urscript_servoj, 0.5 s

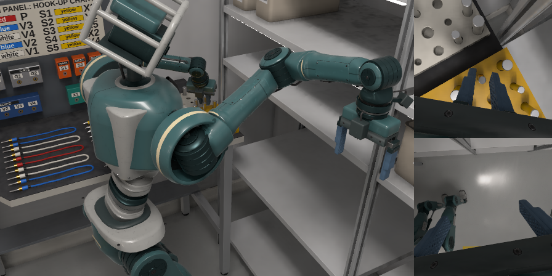R joints 112 -8 72 98 64 106 83, 317 -490 365, 0 0 -100, 0 -100 0, 110. L joints 77 63 -89 100 57 -75 -99, 520 385 80, 34 26 -90, 61 -79 0, 23. Torso joints 434. Base. Camera -423 -935 936, 49 68 -54, 81 -59 -1
servoj([1.9581, -0.1418, 1.2622, 1.7100, 1.1227, 1.8509, 1.4482]) # right
rq_move(0) # right
servoj([1.3352, 1.1000, -1.5561, 1.7480, 0.9891, -1.3062, -1.7236]) # left
rq_move(203) # left
set_torso([0.434])
set_base([0.000, 0.000, 0.0000])

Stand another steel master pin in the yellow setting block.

servoj([1.9586, -0.1407, 1.2624, 1.7102, 1.1226, 1.8506, 1.4470]) # right
servoj([1.3383, 1.0546, -1.5175, 1.4490, 1.0663, -1.2105, -1.9734]) # left
rq_move(180) # left
set_base([0.000, 0.000, -0.0003])
